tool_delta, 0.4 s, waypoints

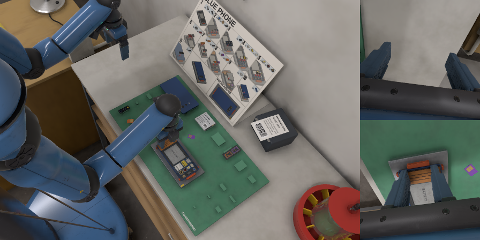R 13 1025 512, 0 100 0, 82 0 57, 37. L -182 937 853, 1 100 1, -63 0 78, 94. Base. Camera 1069, 5 86 50, 100 -6 0

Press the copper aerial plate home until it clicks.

R499500497500500500539 L499500501500500500500 B500500500
